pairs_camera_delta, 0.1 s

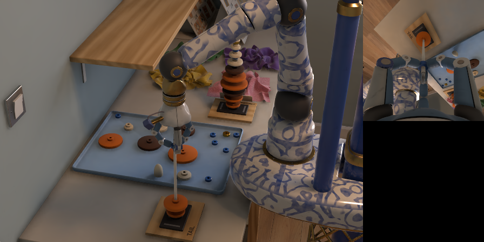R -18 74 1600, 1 85 53, -20 -52 83, 16, tips 0 -16 131, 14 8 131, -13 8 131. Base. Camera 1184, -1 -84 -54

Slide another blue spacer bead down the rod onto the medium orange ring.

position x=+1 y=+5 z=+4 grip=-15 thumb thumb_x=+0 thumb_y=+7 thumb_z=-4 index index_x=-9 index_y=-5 index_z=-6 middle middle_x=+8 middle_y=-5 middle_z=-6 | base forward=+0 left=+0 turn_left=+0.0
